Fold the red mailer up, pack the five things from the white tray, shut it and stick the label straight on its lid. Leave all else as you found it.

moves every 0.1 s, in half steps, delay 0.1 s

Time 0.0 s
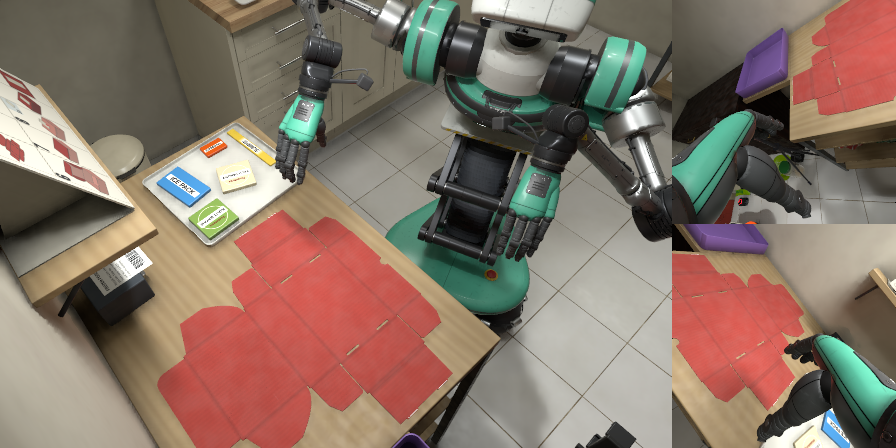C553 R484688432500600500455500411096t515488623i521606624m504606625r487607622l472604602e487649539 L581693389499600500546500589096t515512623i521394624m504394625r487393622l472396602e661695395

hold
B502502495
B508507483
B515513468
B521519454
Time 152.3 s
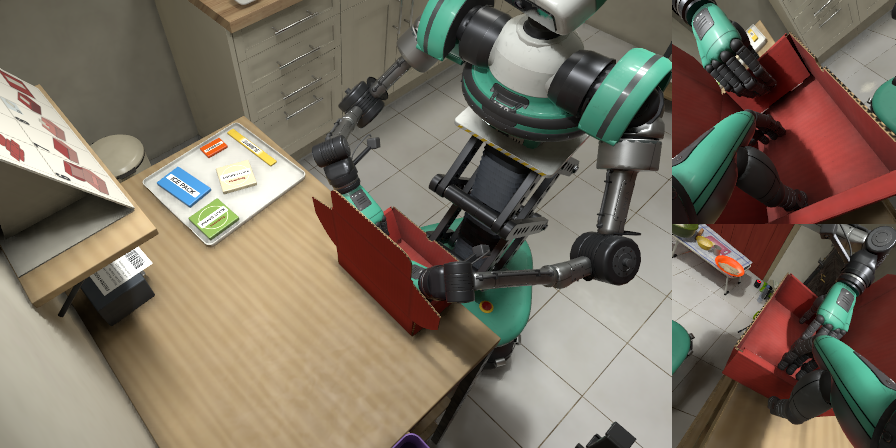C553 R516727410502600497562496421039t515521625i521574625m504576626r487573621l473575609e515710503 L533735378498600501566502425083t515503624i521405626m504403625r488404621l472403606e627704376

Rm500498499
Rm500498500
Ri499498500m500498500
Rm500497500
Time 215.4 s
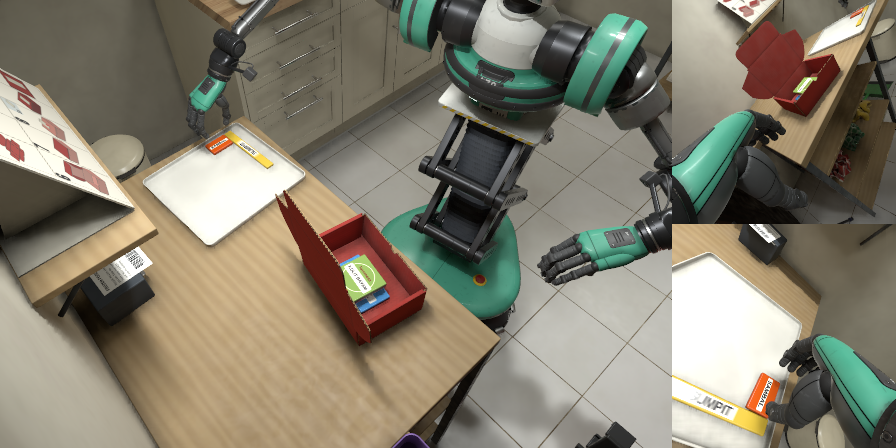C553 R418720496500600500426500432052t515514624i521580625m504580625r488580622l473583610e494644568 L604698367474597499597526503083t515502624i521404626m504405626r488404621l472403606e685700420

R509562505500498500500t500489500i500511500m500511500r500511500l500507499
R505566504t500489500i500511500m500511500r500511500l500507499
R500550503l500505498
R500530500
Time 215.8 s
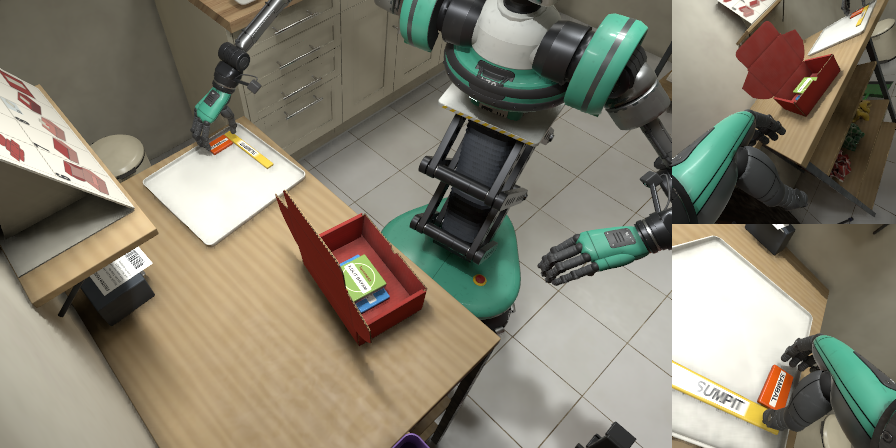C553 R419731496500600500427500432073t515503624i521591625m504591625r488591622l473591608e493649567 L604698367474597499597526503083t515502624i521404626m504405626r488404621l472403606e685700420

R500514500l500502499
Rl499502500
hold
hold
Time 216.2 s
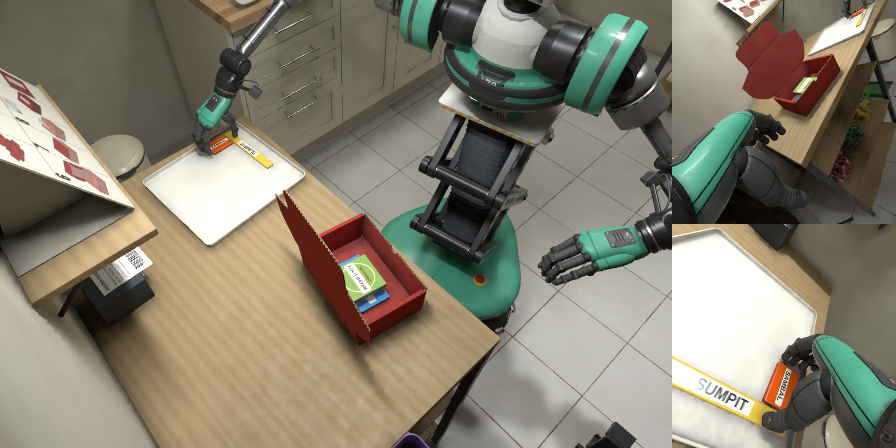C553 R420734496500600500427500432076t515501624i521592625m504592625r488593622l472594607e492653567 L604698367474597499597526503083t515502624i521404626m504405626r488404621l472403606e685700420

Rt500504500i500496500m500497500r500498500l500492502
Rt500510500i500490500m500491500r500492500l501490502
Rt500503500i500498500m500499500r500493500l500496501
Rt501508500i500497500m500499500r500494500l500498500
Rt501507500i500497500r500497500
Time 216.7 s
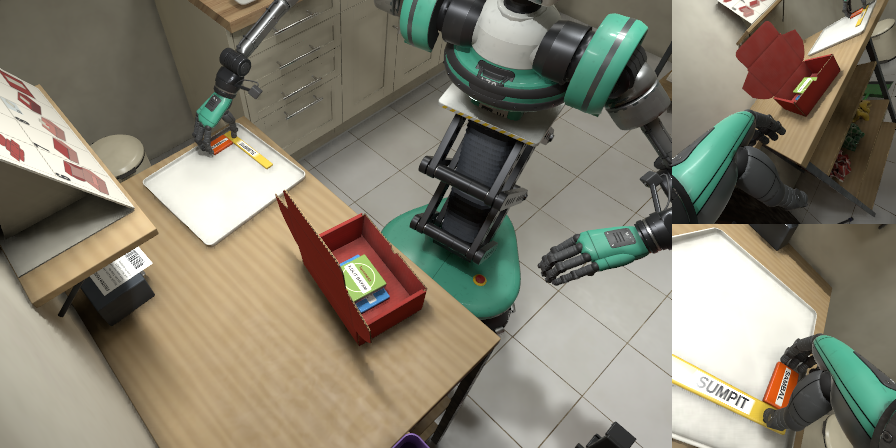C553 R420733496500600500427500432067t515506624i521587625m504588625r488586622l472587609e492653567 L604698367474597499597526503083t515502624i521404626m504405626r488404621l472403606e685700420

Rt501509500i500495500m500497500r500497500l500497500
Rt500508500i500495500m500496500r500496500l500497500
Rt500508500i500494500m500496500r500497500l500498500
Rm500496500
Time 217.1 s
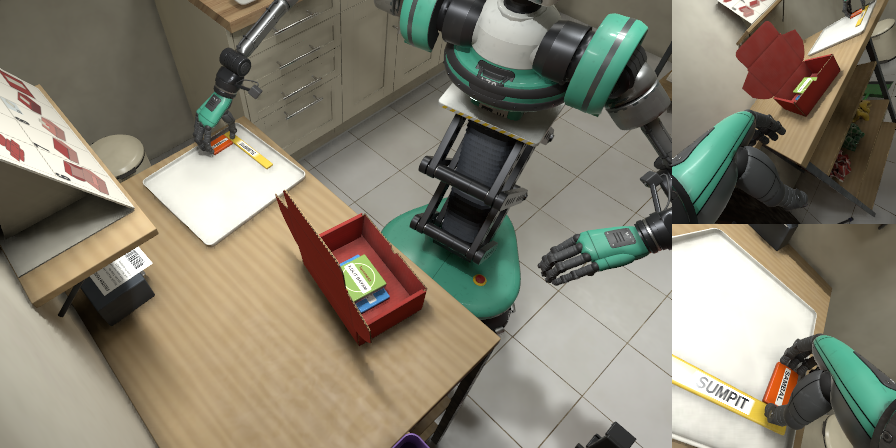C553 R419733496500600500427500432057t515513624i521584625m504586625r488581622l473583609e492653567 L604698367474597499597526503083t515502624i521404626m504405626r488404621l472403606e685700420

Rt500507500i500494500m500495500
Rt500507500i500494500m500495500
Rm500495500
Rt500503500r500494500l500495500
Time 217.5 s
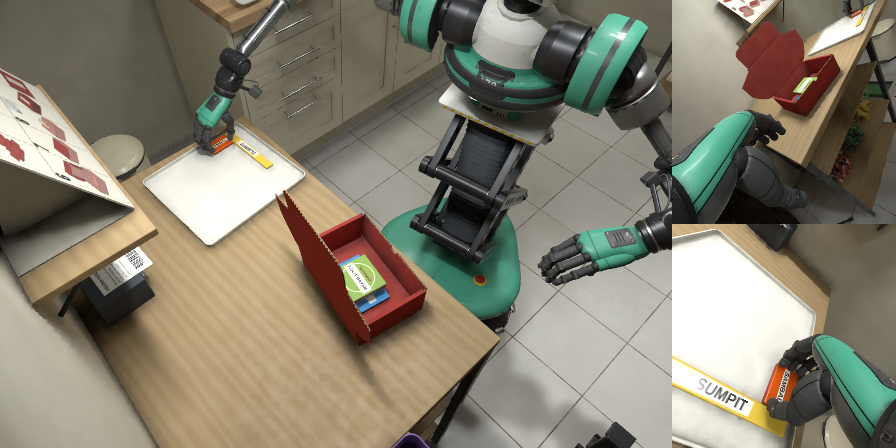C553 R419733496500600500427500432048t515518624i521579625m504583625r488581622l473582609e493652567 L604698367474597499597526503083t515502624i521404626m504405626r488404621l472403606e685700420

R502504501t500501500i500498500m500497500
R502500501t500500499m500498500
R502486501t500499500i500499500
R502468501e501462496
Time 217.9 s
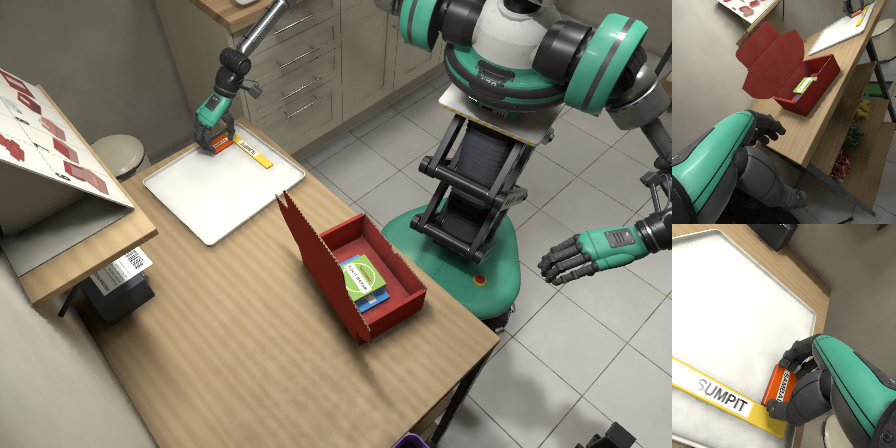C553 R420732496500600500427500432048t515517624i521578625m504581625r488575622l473578609e493651567 L604698367474597499597526503083t515502624i521404626m504405626r488404621l472403606e685700420

R500438500t500499500i500501500e505446497
R501424498t500497500i500502500r500506500l500505500
R501446498
R503482500
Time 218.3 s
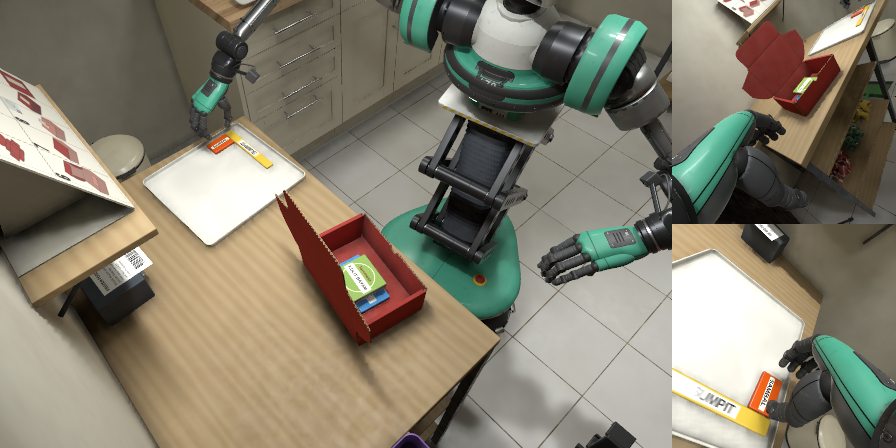C553 R419720496500600500427500432050t515515624i521579625m504581625r488578622l473581609e494642567 L604698367474597499597526503083t515502624i521404626m504405626r488404621l472403606e685700420

hold
hold
hold
hold
R502528501t500495500i500505500m500505500r500505500l500505500
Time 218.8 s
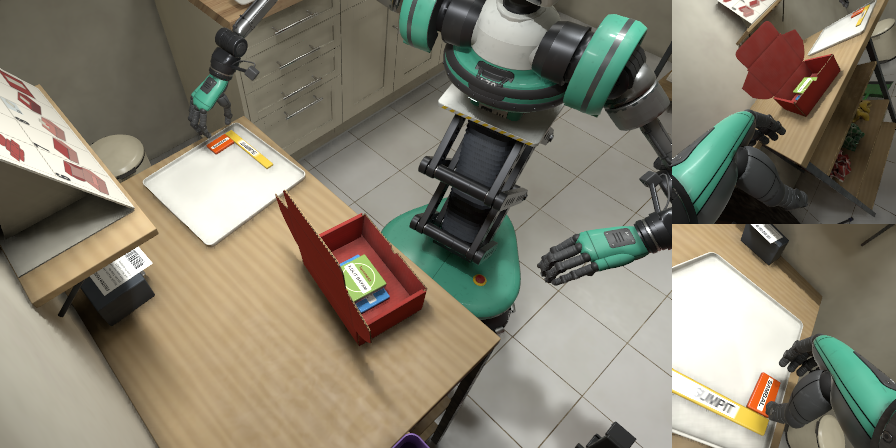C553 R420720497500600500427500432051t515514624i521580625m504581625r488581622l473582609e494641567 L604698367474597499597526503083t515502624i521404626m504405626r488404621l472403606e685700420

R505558504500498500500t500489500i500511500m500510500r500511500l500507500
R503562505t500488500i500512500m500511500r500512500l500507499
R500550503l500505499
R500532500l500504498
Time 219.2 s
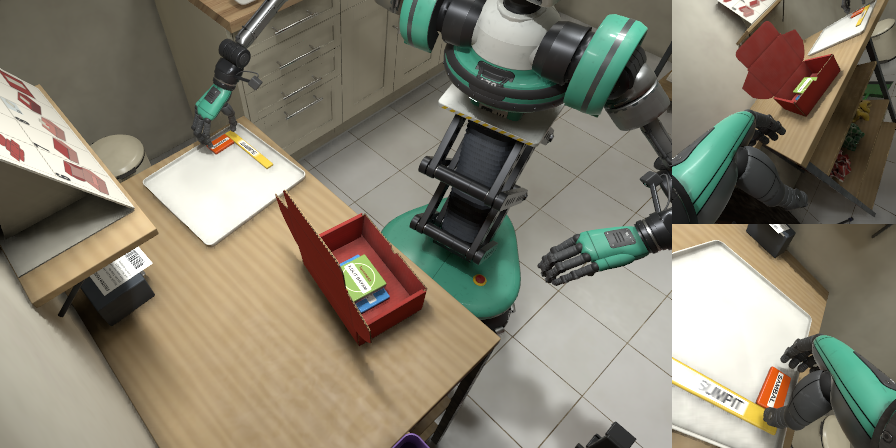C553 R420729497500600500427500431070t515505625i521590625m504589626r488591622l473590609e493646567 L604698367474597499597526503083t515502624i521404626m504405626r488404621l472403606e685700420

R500518500
R500508500
Rl500499501
hold
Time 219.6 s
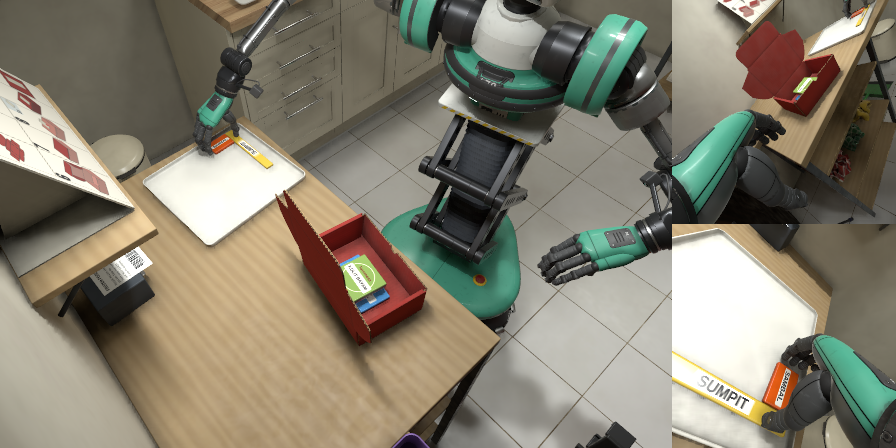C553 R420734497500600500427500431077t514501624i521593625m504592625r488594622l473594607e493651567 L604698367474597499597526503083t515502624i521404626m504405626r488404621l472403606e685700420

Rt501500500l500499500
Rt501503500i500497500m500497500r500498500l500494501
Rt501509500i500492500m500492500r500492500l500492501
Rt501506500i500499500m500496500r500493500l500495501
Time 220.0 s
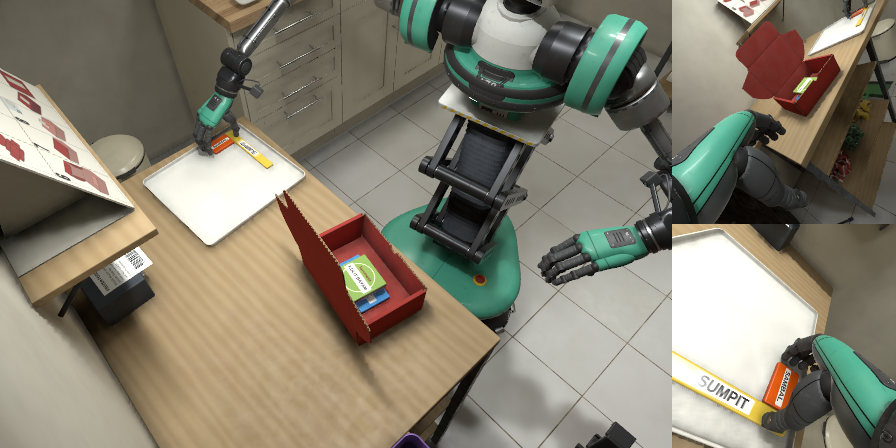C553 R420734497500600500427500431076t514501624i521592625m504592625r488593622l473591608e493651567 L604698367474597499597526503083t515502624i521404626m504405626r488404621l472403606e685700420

R500502500t501508500i500498500r500494500
Rt500507500i500498500l500501500
Rt500509500i500495500m500498499r500497500l500499500
Ri500495500m500497499r500496500l500498500
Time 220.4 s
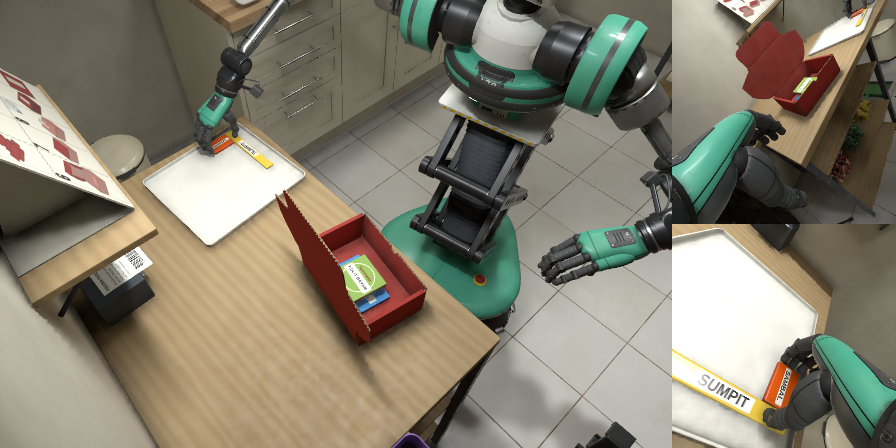C553 R420734497500600500427501431067t515506624i521588625m504588625r488585622l473586609e493651567 L604698367474597499597526503083t515502624i521404626m504405626r488404621l472403606e685700420

Rt500508500i500495500m500496500r500496500l500497500
Rt501507500i500495500m500496500
Rt501508500i500494500m500496500
Rt501508500i500493500m500495500
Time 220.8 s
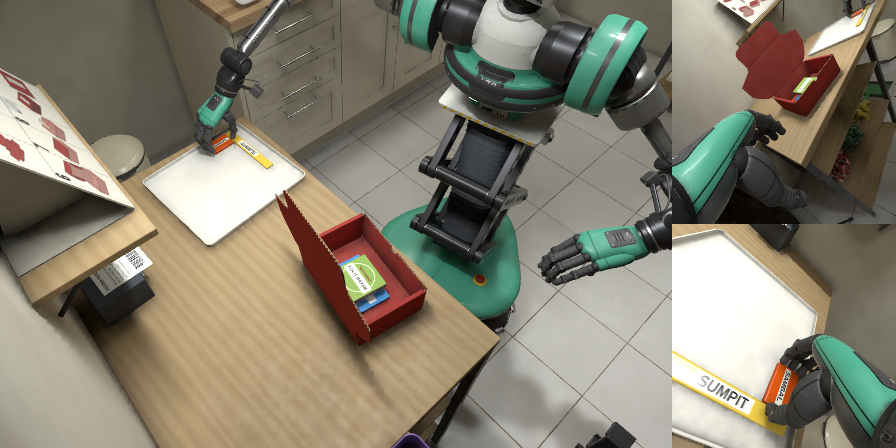C553 R420733497500600500427500431056t515513624i521584625m504585625r488581622l473583609e493650567 L604698367474597499597526503083t515502624i521404626m504405626r488404621l472403606e685700420

Rt500509499i500493500m500494500
Rt500508499i500493500m500494500r500494500l500494500
Rt500504500i500496500m500496500
Rt500502500i500498500
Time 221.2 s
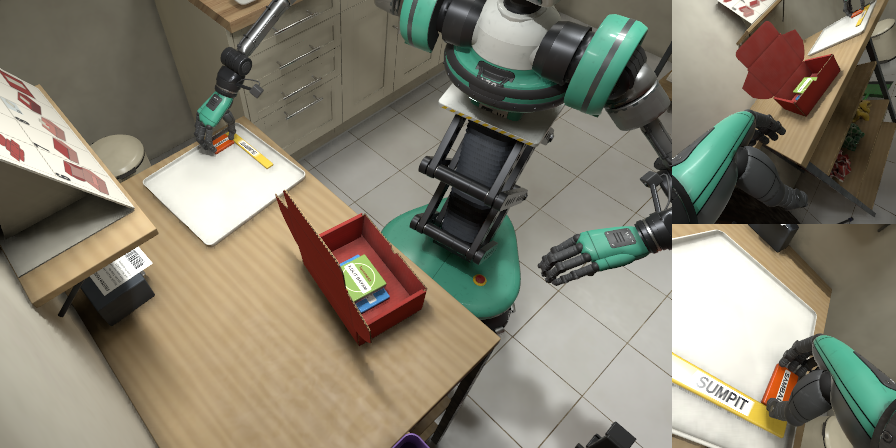C553 R420733497500600500427500431048t515518624i521579626m504582625r488579622l473581609e493650567 L604698367474597499597526503083t515502624i521404626m504405626r488404621l472403606e685700420

R502504501t500501500i500499500m500497500
R502502501t500499500m500498500
R502490501i499500500
R502474501t500498500i500501500
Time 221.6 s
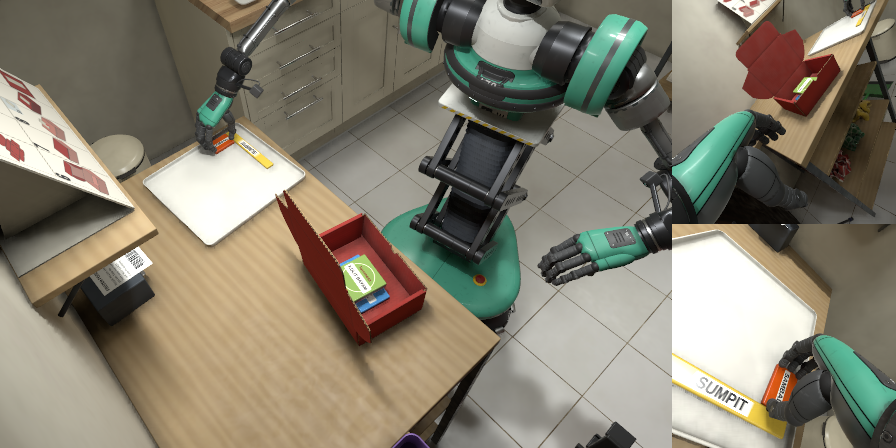C553 R420733497500600500427500431048t515517624i521578626m504581625r488575622l473577609e493650567 L604698367474597499597526503083t515502624i521404626m504405626r488404621l472403606e685700420

R501440498r500506500l499506500
R503420500t500497500m500501500l500505500
R502442501i500501500l500504500
R500478500
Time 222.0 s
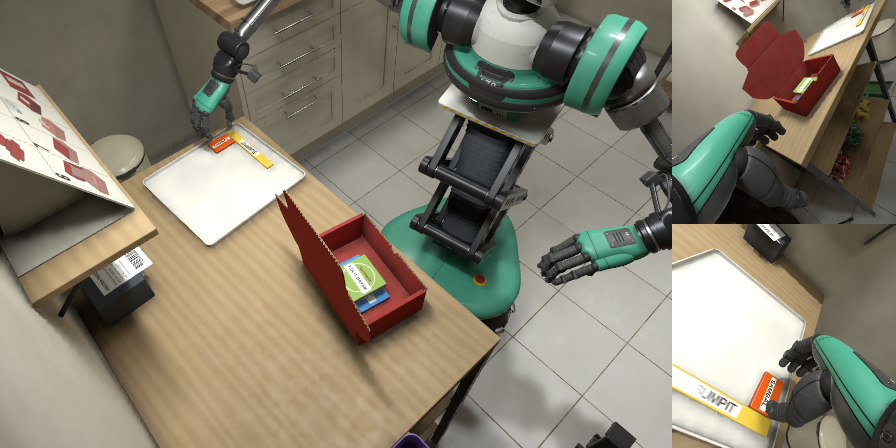C553 R420720497500600500427500431050t515515624i521579626m504580625r488580622l473582609e494642568 L604698367474597499597526503083t515502624i521404626m504405626r488404621l472403606e685700420

hold
hold
hold
hold
hold
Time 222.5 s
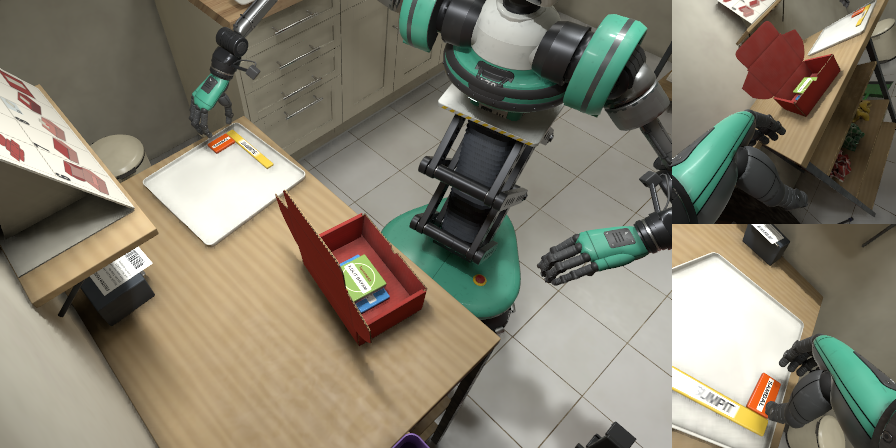C553 R420719497500600500427500431052t515514624i521580626m504581625r488581622l473583609e495640568 L604698367474597499597526503083t515502624i521404626m504405626r488404621l472403606e685700420

R500500503e502518510
Re503534515
Re504530514
Re502526510
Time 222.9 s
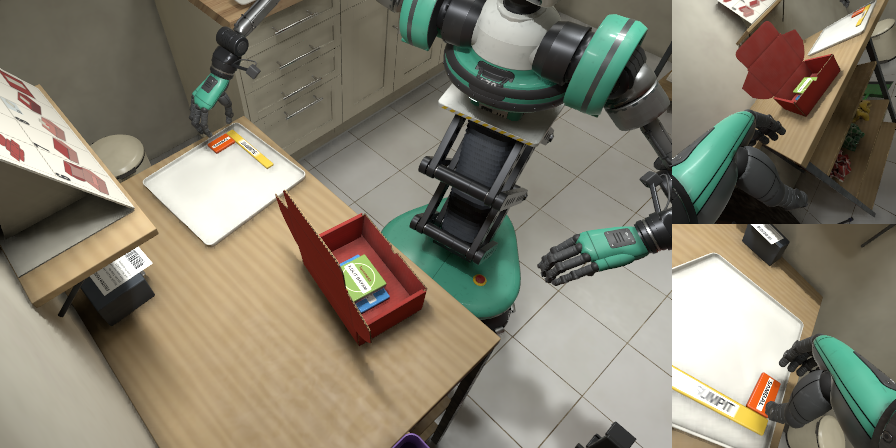C553 R420720497500600500427500431052t515514624i521580626m504581625r488581622l473582609e495645570 L604698367474597499597526503083t515502624i521404626m504405626r488404621l472403606e685700420

R500500500e502522507
Re503522508
R502502501
R499498502e500512503
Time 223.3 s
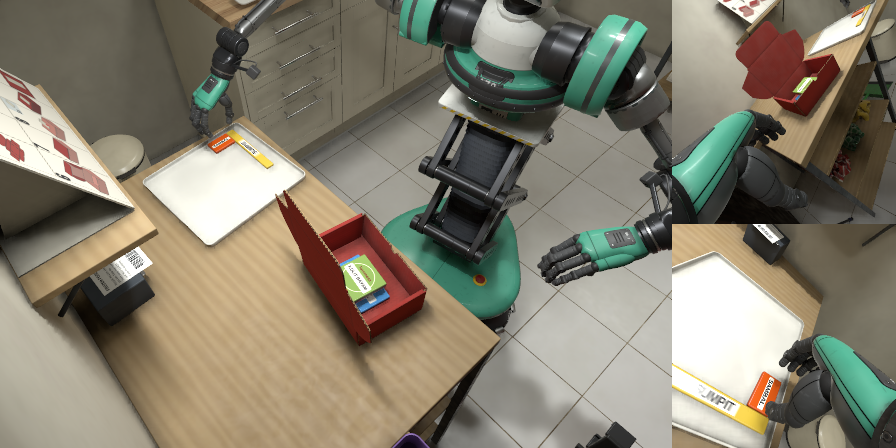C553 R420719497500600500428500431052t515514624i521580626m504581625r488581622l473582609e496650571 L604697367474597499597526503083t515502624i521404626m504405626r488404621l472403606e685700420

Re500516503
Re500518506
hold
R500500500e500510503
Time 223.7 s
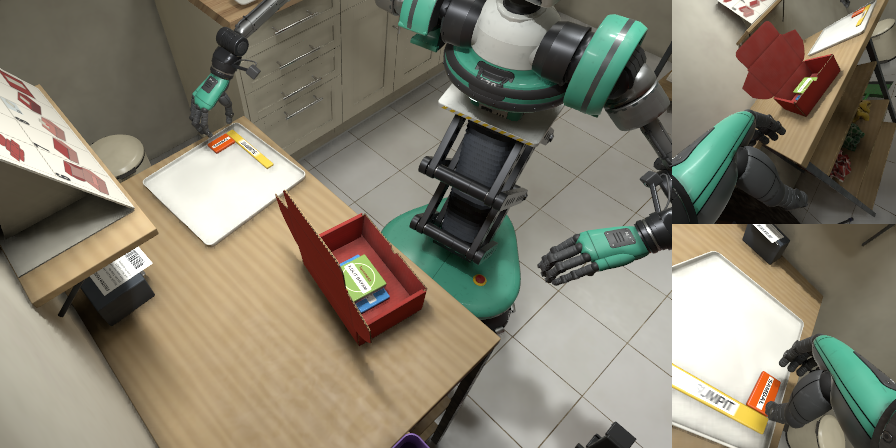C553 R420719497500600500428500431052t515514624i521580626m504581625r488581622l473582609e496652572 L604698367474597499597526503083t515502624i521404626m504405626r488404621l472403606e685700420

Re500512503
hold
Re502510504 Le499500502
R502500501
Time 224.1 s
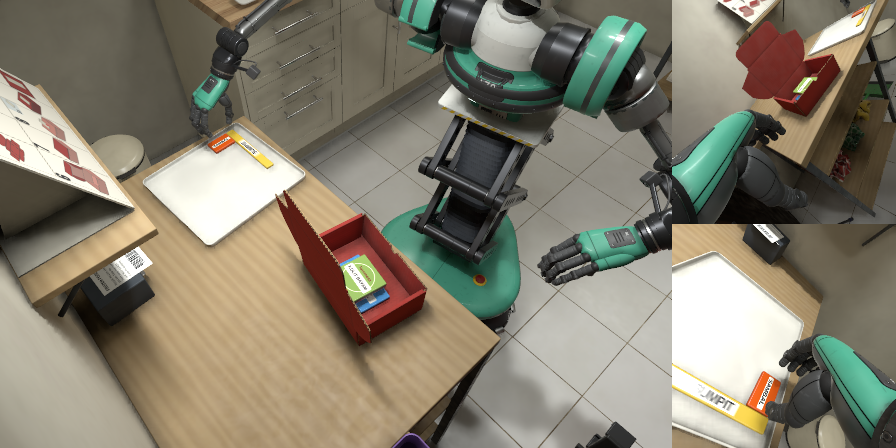C553 R420720497500600501428500431052t515514624i521580626m504581625r488581622l473582609e496655573 L604698367474597499597526503083t515502624i521404626m504405626r488404621l472403606e685700420

Re502510501 Le500500503
hold
Re502512501 Le500498500
R502502501498502499500
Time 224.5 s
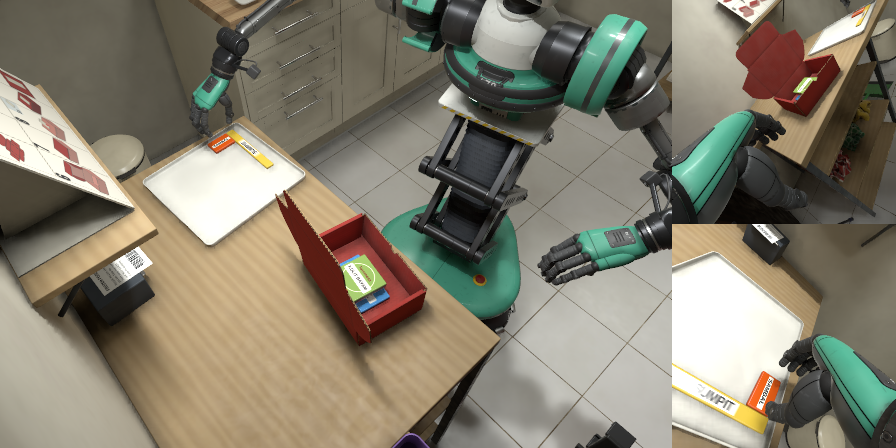C553 R420720497500600501428500431052t515514624i521580626m504581625r488581622l473582609e496656573 L604698367474597499597526503083t515502624i521404626m504405626r488404621l472403606e685700420

Re503510500
R502502501
Re500514500 Le498502499
hold
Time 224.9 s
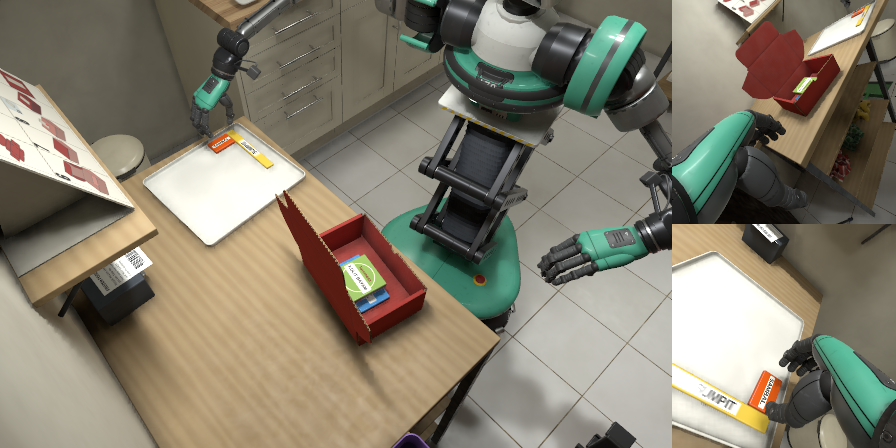C553 R420720497500600500427500431052t515514624i521580626m504581625r488581622l473582609e497659573 L604698367474597499597526503083t515502624i521404626m504405626r488404621l472403606e685700419

Re500514500 Le499500502
R503502500e503520497
Re501518498
Re501516498
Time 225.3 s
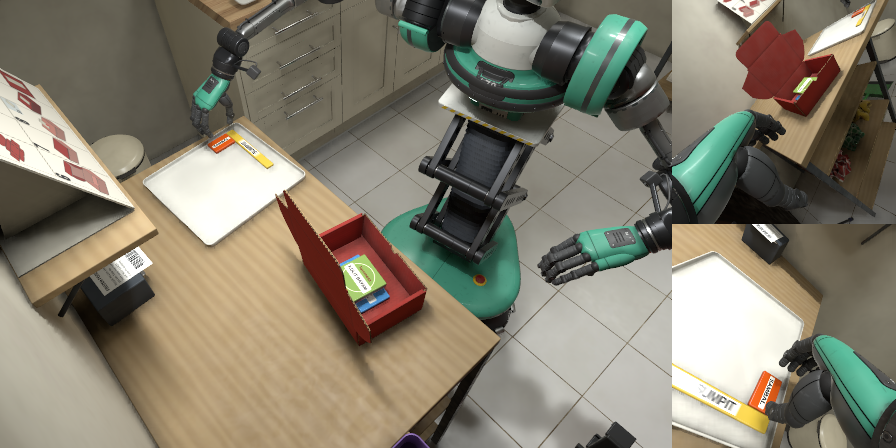C553 R420719497500600500427500431052t515514624i521580626m504581625r488581622l473582609e497662574 L604698367474597499597526503083t515502624i521404626m504405626r488404621l472403606e684700420

R502502501e500520497
hold
R500500500
hold
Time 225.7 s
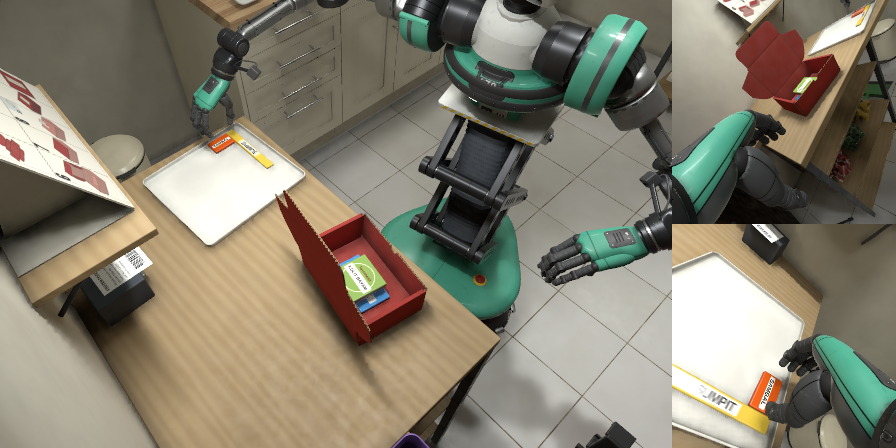C553 R420720497500600500427500431052t515514624i521580626m504581625r488581622l473582609e497665573 L604698367474597499597526503083t515502624i521404626m504405626r488404621l472403606e684700420

hold
R534506495501500498500t500502500i500498500m500498500r500498500l500498500
R566514491501502498500t500506500i500495500m500495500r500495500l500495500e526516528
R577516490i500495500m500495500r500495500l500495500e529510530
R574516490500502500500t500505500i500494500m500495500r500495500l500495500e526500528
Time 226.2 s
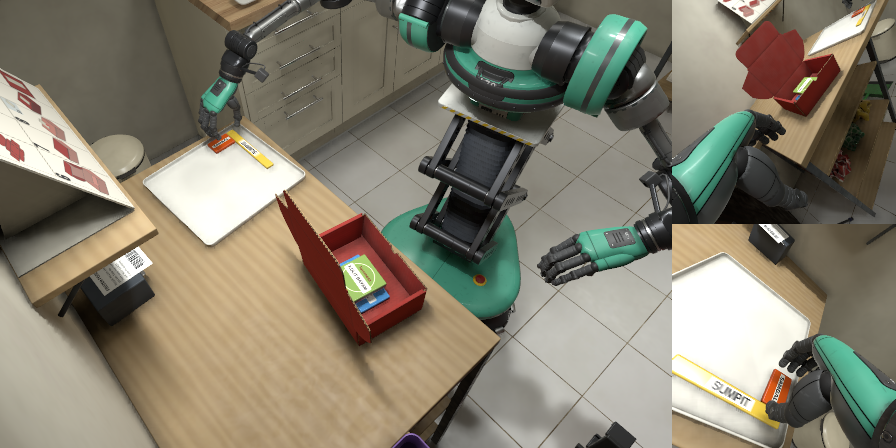C553 R427721496500600500427500432048t515516624i521578626m504579625r488579622l473580609e500667576 L604698367475597499597525503083t515502624i521404626m504405626r488404621l472403606e684700420

R552510492500502500500t500501500i500498500m500499500r500496500
R527506497t500507499i500495499m500498499
R508500497t499500500i500498500m500499500
R503502500t500505499i500496499m500498500
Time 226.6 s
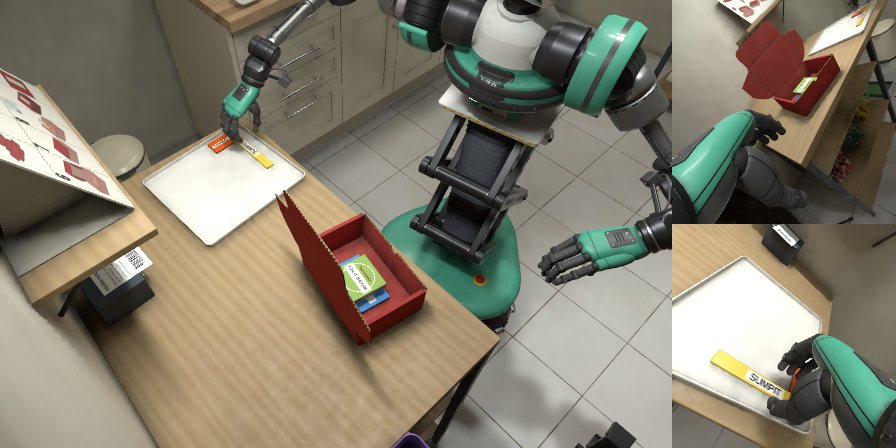C553 R439724494500600500426500433038t515521624i521573625m504575625r488573622l473575609e505668581 L604698367474597499597526503083t515502624i521404626m504405626r488404621l472403606e684700420

Rt500498500i500501500
Rt500499500
R500492500
R501452496
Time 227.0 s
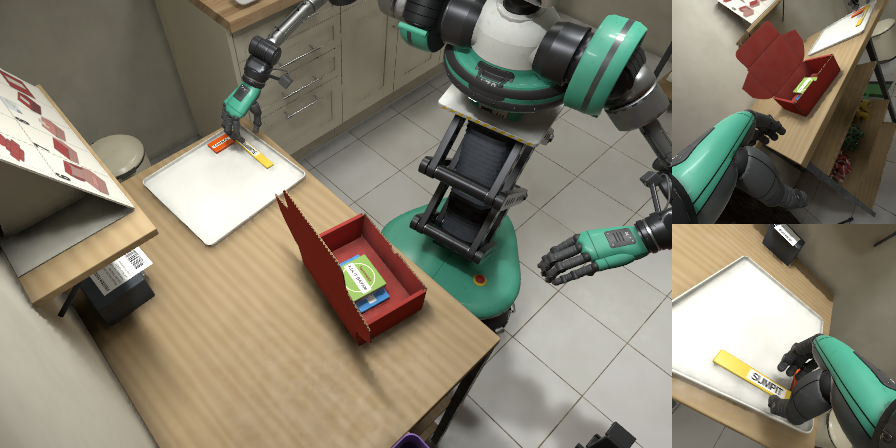C553 R439724494500600500426500433035t515522624i521571625m504573625r488573622l473575609e505668581 L604698367474597499597526503083t515502624i521404626m504405626r488404621l472403606e684700420

R502414494500498500500
R502412494
R502432494500498500500
R503464497
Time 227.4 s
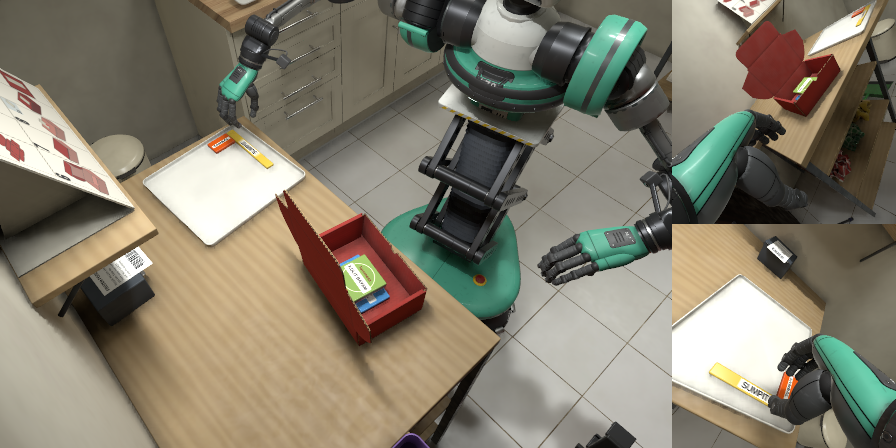C553 R440707493500600500427500432036t515522624i521572625m504573625r488573622l473575609e504666580 L604698367474597499597526503083t515502624i521404626m504405626r488404621l472403606e684700420

hold
R499498502
hold
R500500500
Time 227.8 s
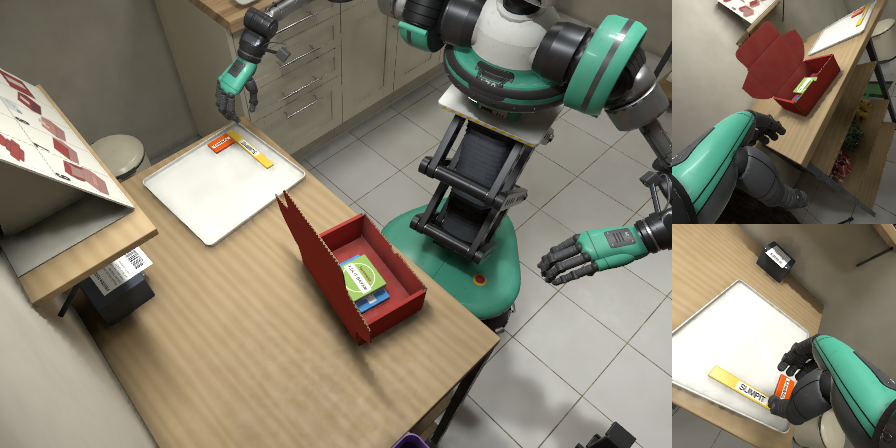C553 R440705493500600500427500432036t515522624i521572625m504573625r488573622l473575609e504666580 L604698367474597499597526503083t515502624i521404626m504405626r488404621l472403606e684700420

R500500500
R498496499502498501500
R496490499503498503500
R496486499505498504500
R494482498506496508500
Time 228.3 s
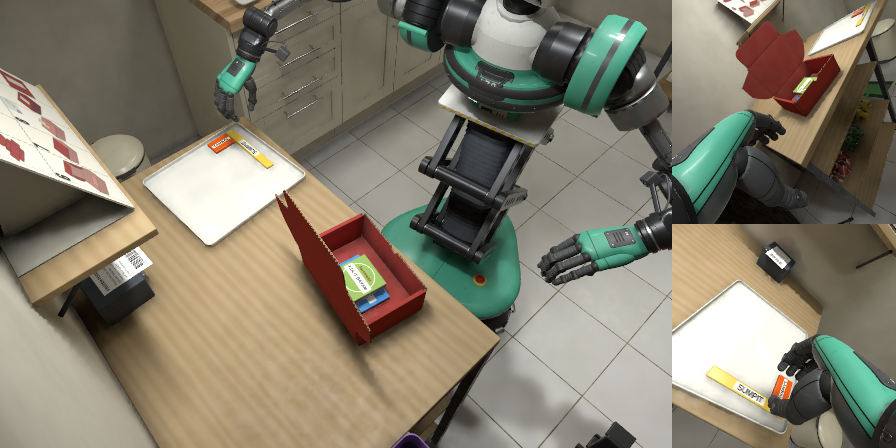C553 R439704493499600502428500431036t515522624i521572625m504573625r488573622l473575609e503666580 L604698367474597499597526503083t515502624i521404626m504405626r488404621l472403606e684700420

R493476496508496509500e491480495
R494472492508494509500e490474494
R493470486509492511500e485478487
R494468482511492512500e483478486
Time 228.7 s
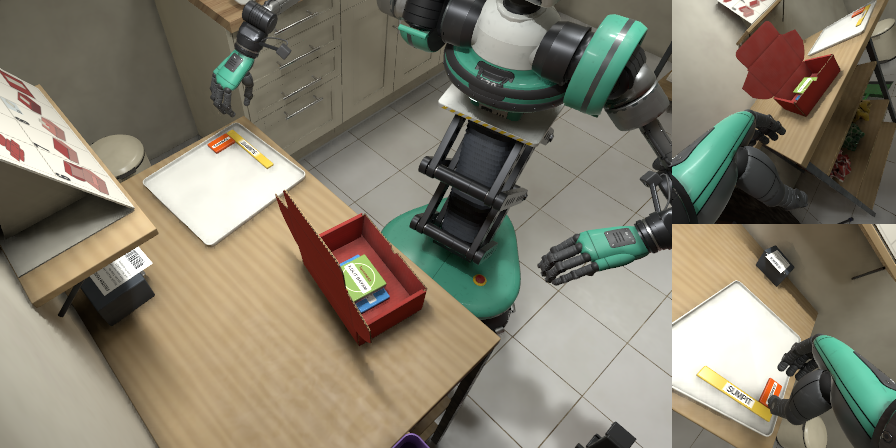C553 R437699492492599507431499428036t515522624i521572625m504573625r488573622l473575609e502662579 L604698367474597499597526503083t515502624i521404626m504405626r488404621l472403606e684700420

R497468476511492512500e482474482 Le502498501
R501466469510490513500e480478480
R504468461508486512500e478484473
R506466453508486512500e475484471
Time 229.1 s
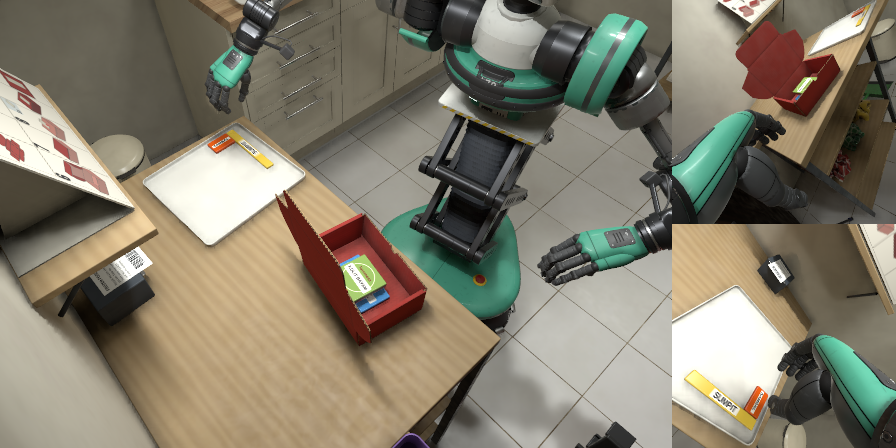C553 R437692486481597514436499423036t515522624i521572625m504573625r488573622l473575609e498657575 L604698367474597499597526503083t515502624i521404626m504405626r488404621l472403606e685700420

R513472448506486511500
R520478443505484510500
R523482440503482508500e478500465
R525486440503484505500e480500462
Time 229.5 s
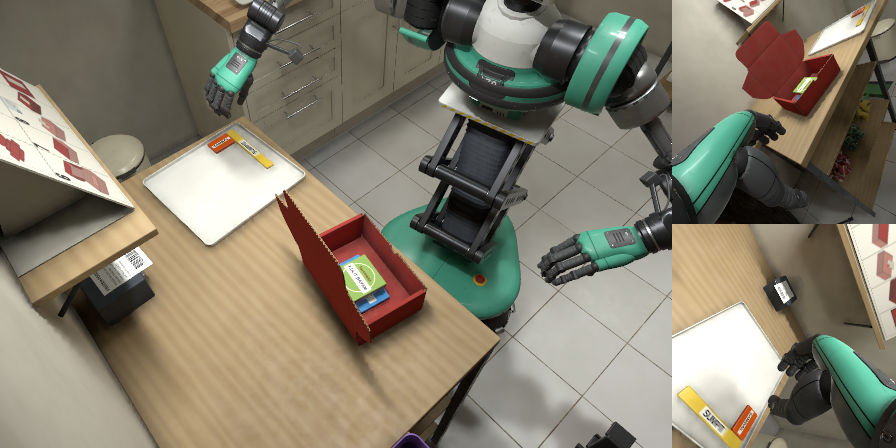C553 R439686474472595516446498416036t515522624i521572625m504573625r488573622l473575609e493654568 L604698367474597499597526503083t515502624i521404626m504405626r488404621l472403606e685700420

R527490441500484503500e477522459 Le498504499
R528490443497486500500e481534460
R534504442494484498500e481550457
R535510441491486495500e484564460
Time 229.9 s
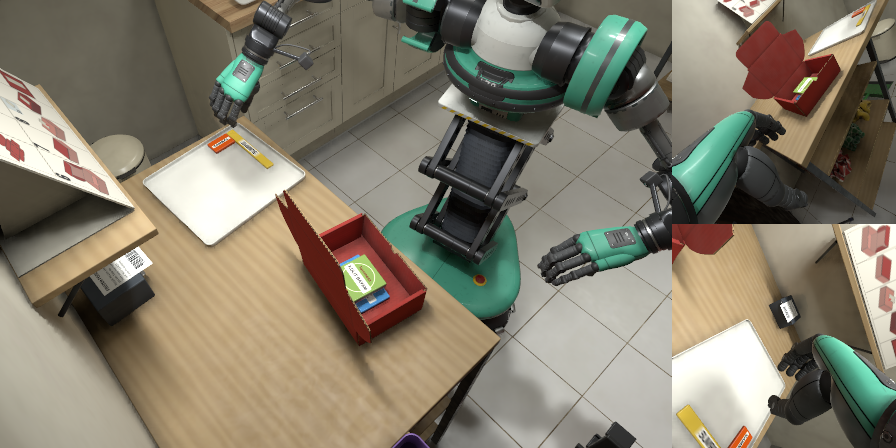C553 R445683462468594513455497411036t515522624i521572625m504573625r488573622l473575609e488657559 L604698367474597499597526503083t515502624i521404626m504405626r488404621l472403606e684700420

R532516451489490491500e490570462
R520516470489494491500e498564475
R510516488489498491500e505556485
R504518501491502489500e509556489
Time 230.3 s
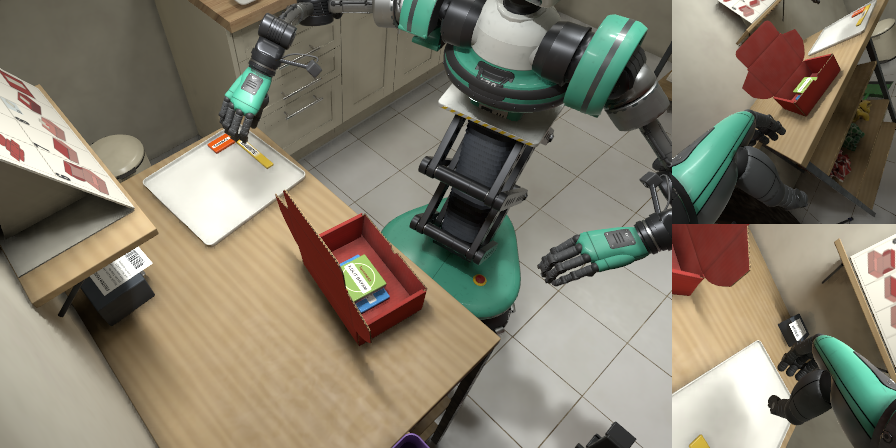C553 R450687454474597504460493409036t515522624i521572625m504573625r488573622l473575609e487671553 L604698367474597499597526503083t515502624i521404626m504405626r488404621l472403606e684700420

R498522511492506488500e514556496
R492528522492510488500e519554503
R487530531495512488500e523554507
R483532541495514488500e526550512
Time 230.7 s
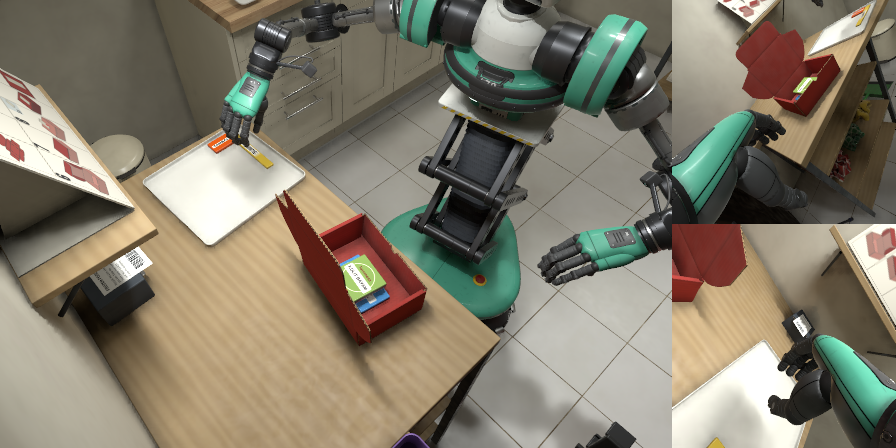C553 R449693459484599499453491412036t515522624i521572625m504573625r488573622l473575609e491683553 L604698367474597499597526503083t515502624i521404626m504405626r488404621l472403606e684700420

R480534551496516489500e530546518
R479536558498516490500e531542519
R479534561499516489500e531536522
R481534562501518490500e530528523
